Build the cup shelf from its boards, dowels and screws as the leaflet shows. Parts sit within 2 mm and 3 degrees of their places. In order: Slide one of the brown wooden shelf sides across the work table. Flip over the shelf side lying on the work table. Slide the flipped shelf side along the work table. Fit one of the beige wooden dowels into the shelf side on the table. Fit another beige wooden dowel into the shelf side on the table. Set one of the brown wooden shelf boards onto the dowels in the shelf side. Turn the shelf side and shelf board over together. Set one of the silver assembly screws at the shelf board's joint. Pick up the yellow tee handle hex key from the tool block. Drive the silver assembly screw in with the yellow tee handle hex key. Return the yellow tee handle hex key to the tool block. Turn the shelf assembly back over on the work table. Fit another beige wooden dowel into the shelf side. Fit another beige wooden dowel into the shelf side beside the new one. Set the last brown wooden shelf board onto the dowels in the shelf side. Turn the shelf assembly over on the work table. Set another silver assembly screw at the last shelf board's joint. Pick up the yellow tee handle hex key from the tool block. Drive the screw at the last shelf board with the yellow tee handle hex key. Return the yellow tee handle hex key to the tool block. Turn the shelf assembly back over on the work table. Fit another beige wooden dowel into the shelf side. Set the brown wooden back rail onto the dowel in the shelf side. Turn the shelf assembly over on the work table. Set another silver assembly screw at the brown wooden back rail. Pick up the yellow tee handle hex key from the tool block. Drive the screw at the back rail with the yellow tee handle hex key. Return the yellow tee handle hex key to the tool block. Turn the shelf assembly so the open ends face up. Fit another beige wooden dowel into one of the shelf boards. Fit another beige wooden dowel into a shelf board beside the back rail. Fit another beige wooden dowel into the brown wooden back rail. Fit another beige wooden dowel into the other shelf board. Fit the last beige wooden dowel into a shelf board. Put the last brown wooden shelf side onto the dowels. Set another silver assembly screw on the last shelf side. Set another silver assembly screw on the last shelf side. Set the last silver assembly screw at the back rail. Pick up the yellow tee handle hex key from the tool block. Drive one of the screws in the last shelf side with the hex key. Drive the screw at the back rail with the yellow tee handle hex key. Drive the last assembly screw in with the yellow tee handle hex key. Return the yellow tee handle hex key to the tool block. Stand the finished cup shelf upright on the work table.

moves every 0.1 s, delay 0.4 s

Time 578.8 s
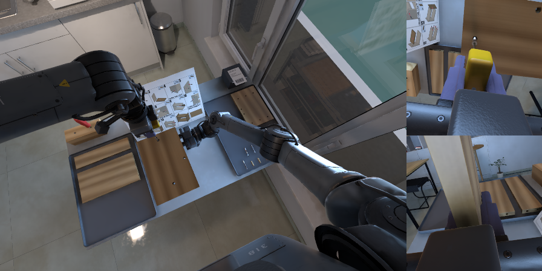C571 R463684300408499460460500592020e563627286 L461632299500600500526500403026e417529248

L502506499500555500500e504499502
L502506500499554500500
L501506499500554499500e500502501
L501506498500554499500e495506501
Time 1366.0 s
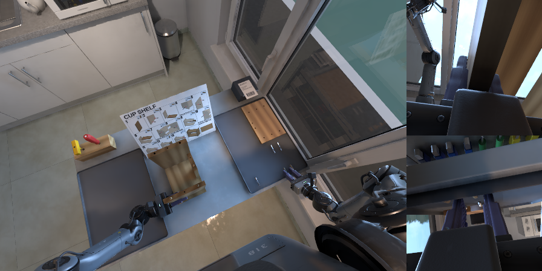C570 R613735286469564570409500460026e629621259 L482708254591498542458500591021e409632200

R499501500
hold
R500502500
R500502500
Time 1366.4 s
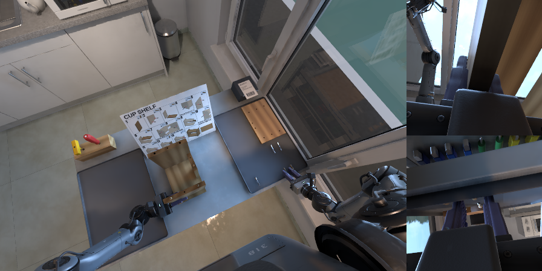C570 R613736286469564570409500460026e629622258 L482708254591498542458500591021e409632200

R500500500 L500499500
hold
R500500500
hold
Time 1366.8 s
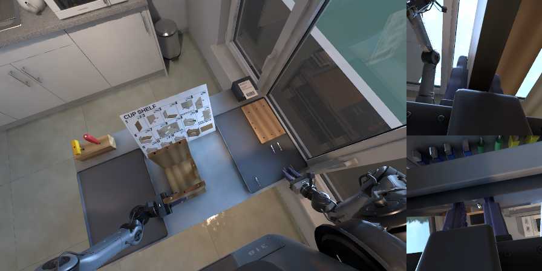C570 R613736286469564570409500460026e629622258 L482708254591498542458500591021e409632200

hold
hold
R500500500500500500494
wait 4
R500500500500500500494
hold
